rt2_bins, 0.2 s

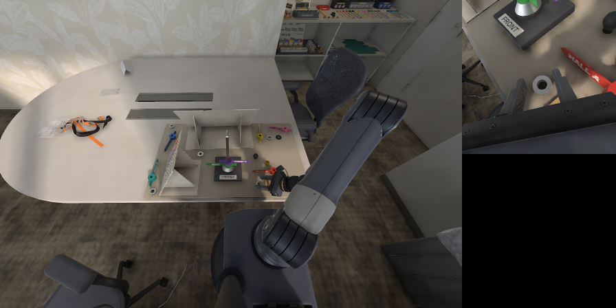R 330 0 44, 34 69 -64, 90 -44 0, 45. Base. Head 0 56. Camera 12 152 778, 56 0 -83, 0 -100 0

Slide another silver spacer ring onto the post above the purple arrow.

0 128 129 124 128 128 128 151 128 128 128 128 128
